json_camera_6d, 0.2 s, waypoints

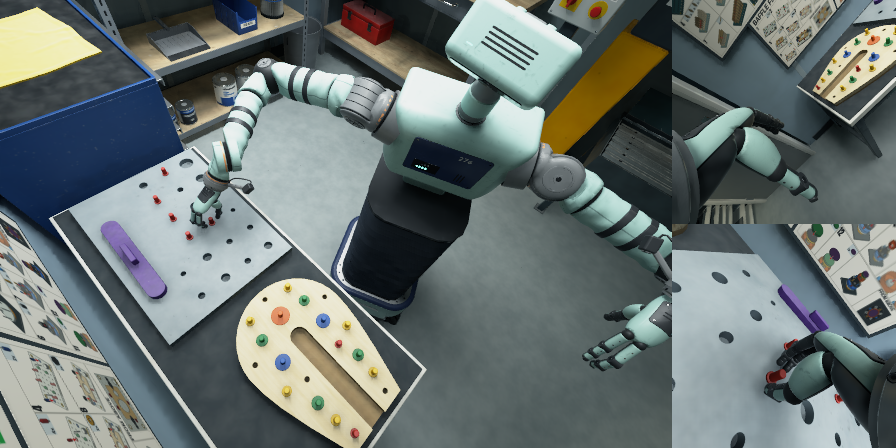R -350 -11 852, -13 53 84, -70 55 -46, 28, tips 13 19 104, 17 60 105, 3 59 105. L 446 190 511, -13 53 84, 71 -55 45, 81, tips 13 10 103, 18 -89 104, 3 -90 105. Base. Camera 794, 13 -53 -84
{"right": {"position": [-0.350, -0.011, 0.852], "rotation": [0.706, 0.643, -0.296, -0.696, 0.554, -0.456], "gripper": 0.028, "thumb": [0.013, 0.019, 0.104], "index": [0.017, 0.060, 0.105], "middle": [0.003, 0.059, 0.105]}, "left": {"position": [0.446, 0.190, 0.511], "rotation": [-0.697, -0.650, 0.303, 0.705, -0.546, 0.453], "gripper": 0.081, "thumb": [0.013, 0.010, 0.103], "index": [0.018, -0.089, 0.104], "middle": [0.003, -0.090, 0.105]}, "base": [0.000, 0.000, 0.000]}

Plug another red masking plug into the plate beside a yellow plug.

{"right": {"position": [-0.350, -0.011, 0.853], "rotation": [0.707, 0.642, -0.297, -0.695, 0.554, -0.458], "gripper": 0.027, "thumb": [0.013, 0.020, 0.104], "index": [0.017, 0.059, 0.105], "middle": [0.003, 0.058, 0.105]}, "left": {"position": [0.446, 0.190, 0.511], "rotation": [-0.697, -0.650, 0.303, 0.705, -0.546, 0.453], "gripper": 0.081, "thumb": [0.013, 0.010, 0.103], "index": [0.018, -0.089, 0.104], "middle": [0.003, -0.090, 0.105]}, "base": [0.000, 0.000, 0.000]}
